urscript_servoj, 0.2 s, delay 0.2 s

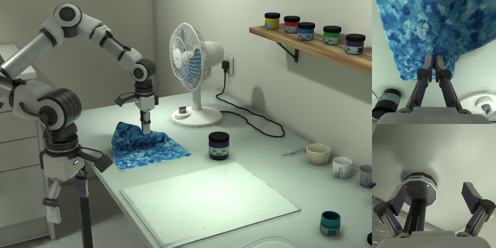R joints 133 0 56 0 -77 0, 679 -248 239, 0 -1 -100, 0 -100 1, 96. L joints 148 48 93 -50 -56 -134, 501 539 83, -1 0 -100, -68 74 1, 4. Torso joints 513. Camera 1233 -1062 806, -32 87 -37, 94 33 -2
servoj([2.3267, -0.0007, 0.9819, -0.0057, -1.3427, 0.0025]) # right
rq_move(0) # right
servoj([2.5875, 0.8386, 1.6302, -0.8739, -0.9843, -2.3420]) # left
rq_move(244) # left
set_torso([0.513])

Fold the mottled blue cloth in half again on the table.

servoj([2.3315, -0.0022, 0.9878, -0.0042, -1.3416, 0.0031]) # right
servoj([2.4568, 0.6881, 1.6007, -0.6990, -0.8569, -2.3775]) # left
rq_move(255) # left
